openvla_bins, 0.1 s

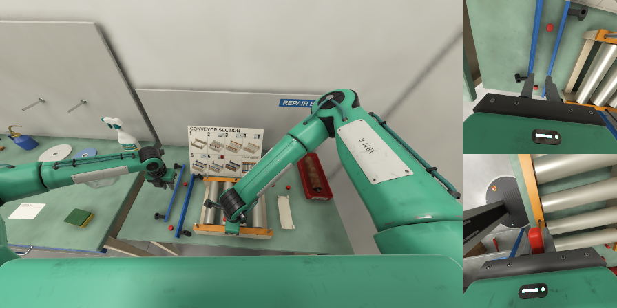R 8 282 619, 0 65 76, 11 -76 64, 15. L -291 152 714, 1 65 76, 100 5 -5, 24. Base. Camera 1673, 0 -65 -76

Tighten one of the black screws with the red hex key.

128 129 129 128 128 128 0 128 128 128 128 128 128 55 128 128 128
